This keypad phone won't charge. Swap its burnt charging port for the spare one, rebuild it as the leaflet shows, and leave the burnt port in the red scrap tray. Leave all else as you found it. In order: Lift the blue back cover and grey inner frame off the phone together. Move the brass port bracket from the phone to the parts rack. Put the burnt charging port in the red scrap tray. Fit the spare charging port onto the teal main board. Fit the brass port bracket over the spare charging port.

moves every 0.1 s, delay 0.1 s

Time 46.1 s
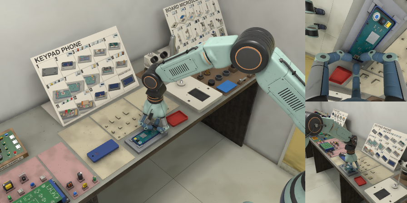C539 R503711471501600503432499573022t500481632i517509633m484509633e568604434

hold
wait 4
R500501500500499500500
R500502500
R500503500501500500500
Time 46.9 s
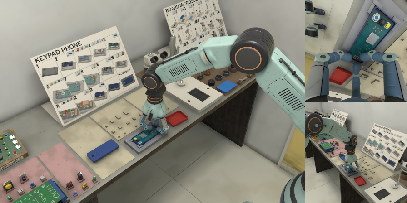C539 R502711470501600503432499573022t500481632i517509633m484509633e568604434

R500503500
hold
hold
hold
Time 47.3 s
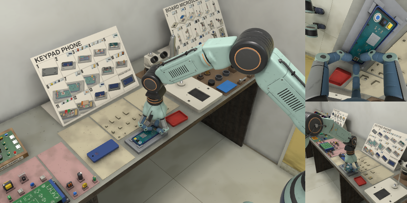C539 R502713470501600504432498573022t500481632i517509633m484509633e567604434

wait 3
Rt500505500i495498500m504497500
hold
Ri495498500m504497500
Rt500504501i495497500m505498500
Ri496497500m505498500
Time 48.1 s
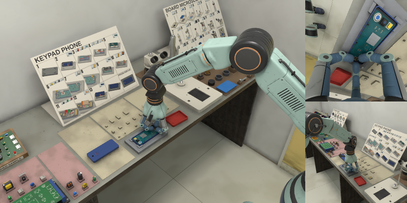C539 R502713470501600504432498573012t500486632i512507633m488507633e567604434

Rt500504500i495497500m505498500
Rt500505500i495497500m505497500
Rt500505500i495497500m505497500
Rt500503500i499500500m500500499
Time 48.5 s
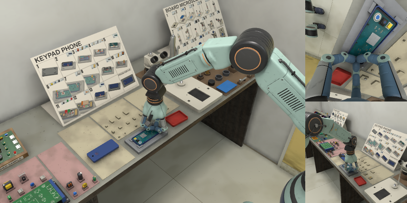C539 R502712470501600504432498573003t500490633i508504634m492505634e567604434

Rt500502497i496498496m504498496
Rt500503496i494496494m506496494
Ri494496495
Rm506497496
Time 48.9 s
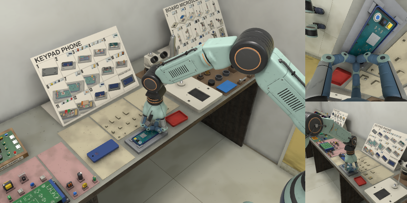C539 R502712470501600504432498573003t500490633i508504633m492505633e567604434

hold
hold
hold
hold
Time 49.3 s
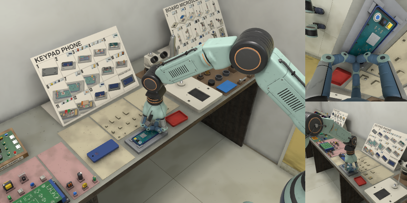C539 R502712470501600504432498573003t500490633i508504633m492505633e567604434

hold
hold
R500500500
R499499500
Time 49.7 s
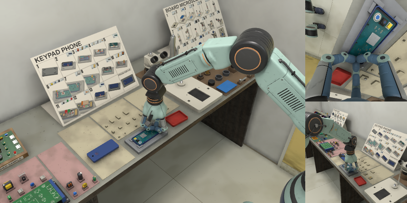C539 R502712470501600504432498573003t500490633i508504633m492505633e567604434

R499497500
R500496500
R500494500
R500493500
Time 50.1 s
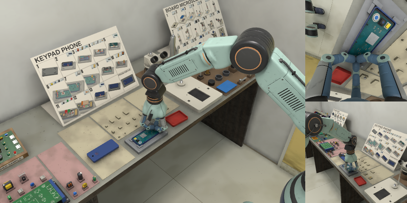C539 R502711470501600504432498573003t500490633i508504633m492505633e568604434

R500492500
R500493500
R500496500
hold
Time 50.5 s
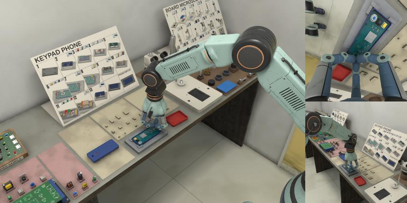C539 R502708470501600504432498573003t500490633i508504633m492505633e569602433

hold
R501500502
R503500503
R506500506
R509499508
